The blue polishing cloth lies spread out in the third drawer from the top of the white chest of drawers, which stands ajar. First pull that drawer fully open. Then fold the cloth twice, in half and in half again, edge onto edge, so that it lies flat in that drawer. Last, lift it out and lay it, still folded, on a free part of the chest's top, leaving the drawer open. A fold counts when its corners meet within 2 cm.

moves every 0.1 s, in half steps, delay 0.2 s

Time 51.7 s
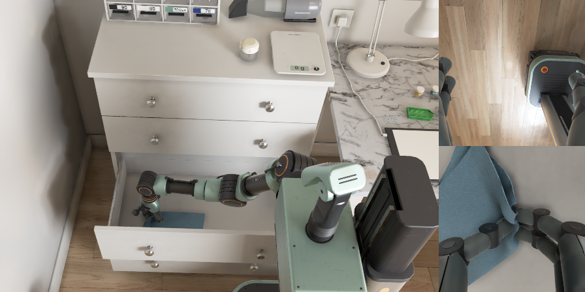C550 R456914494500600500426500567000t500493640i512509642m488509643e532838476 L483789301500600500502500600126t500575645i512426647m488426647e558707286

R503506499t500500501i500499501m500499501
Rt500498502i500501502m500501502
Rt500497502i500502502m500503502
Rt500502500i500499500m500499500
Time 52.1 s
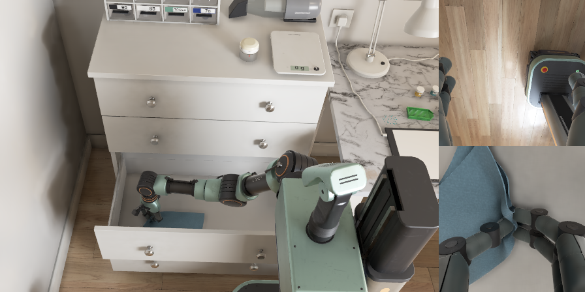C550 R456914494500600501426499567000t500492642i512508644m488508644e532838476 L483789301500600500502500600126t500575645i512426647m488426647e558707286

R504506499t500507498i500494499m500495499
Rt500508497i500493498m500494498
Rt500508497m500493498
Rt500509496i500492497
R504504499
Rm500493497
Rt500509496
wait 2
R503492499
R505486497
R509476492
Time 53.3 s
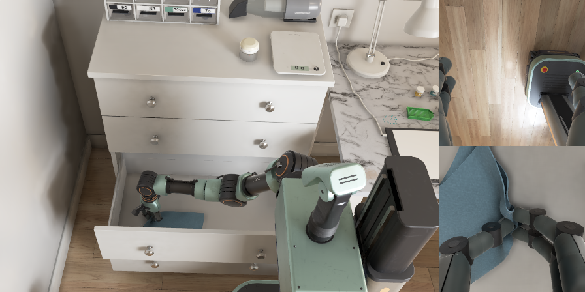C550 R456914494500600500426500567000t500494642i512507644m488506644e532838476 L483789301500600500502500600126t500575645i512426647m488426647e558707286

R516470484
R522464478
R531462472498498499500
R536468474498496499500
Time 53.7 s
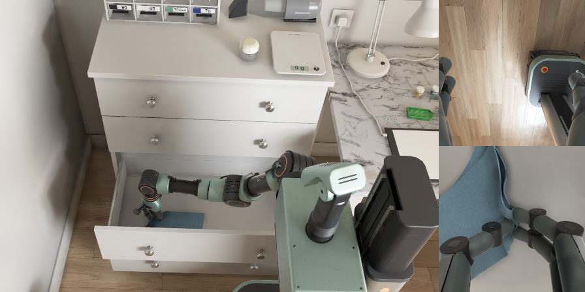C550 R459908490500600500426499567000t500494642i512507644m488506644e537841477 L483789301500600500502500600126t500575645i512426647m488426647e558707286

R537476477501490498500
R536482482501480498500
R532486488498470499500
R530490493498466499500
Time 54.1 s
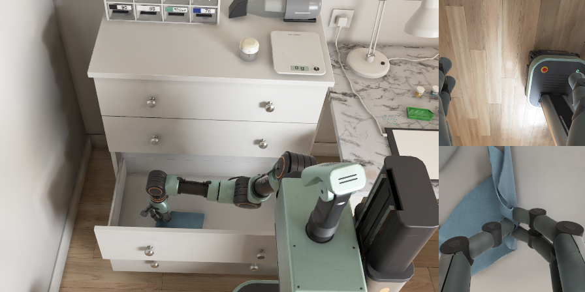C550 R467902485500600501420500561000t500494642i512507644m488506644e546844477 L483789301500600500502500600126t500575645i512426647m488426647e558707286

R527492494500464500500
R527494496500464500500
R528494499500464500500
R525496500500464500500
